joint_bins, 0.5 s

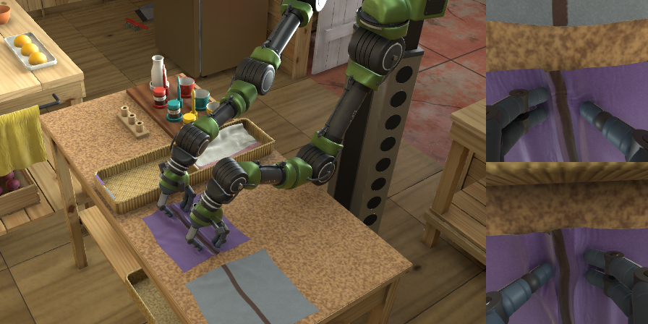R joints -38 57 32 -15 -54 -153, 676 217 16, -3 1 -100, -96 -29 3, 32, tips 0 -23 144, 12 27 146, -12 26 147. L joints 17 24 91 8 -78 169, 635 380 16, -3 -1 -100, 100 8 -3, 32, tips 0 22 144, 12 -27 146, -12 -27 146. Torso joints 511. Base. Camera 986 1447 1183, -31 -73 -61, -93 36 3

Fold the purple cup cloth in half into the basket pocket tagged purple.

128 126 132 128 126 127 0 128 145 123 128 114 124 128 115 125 128 127 129 128 127 128 0 128 114 123 128 141 125 128 141 125 128 128 128 128
